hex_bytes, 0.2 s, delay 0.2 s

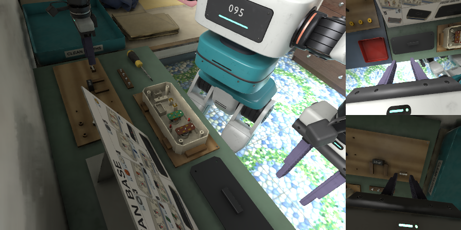R -270 525 744, 0 100 0, -47 0 88, 42. L 273 394 194, 0 100 0, -48 0 88, 50. Base. Camera 583, 7 74 67, 100 -9 0

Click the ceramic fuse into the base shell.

80880483F800800800AC08008008008008008009C3800800800
